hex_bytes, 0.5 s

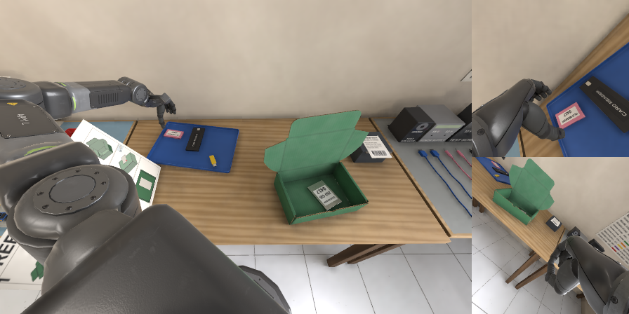R 596 432 -43, -4 98 20, -19 -21 96, 0, tips 16 41 106, 19 50 107, 7 45 63, -10 43 56, -22 41 51. L -299 533 646, 0 100 0, -23 0 -97, 80, tips 15 1 124, 21 -95 125, 4 -94 125, -13 -95 122, -27 -95 107. Base. Head 39 50. Camera 1414, -1 78 63, 100 1 0

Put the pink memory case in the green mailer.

800800800800800800FFF80080080080080080080080080080080080080080080082F81D95F80180281C3EC7FF7B78008018508007FF8428007FF8338007FF83581A800800800800800
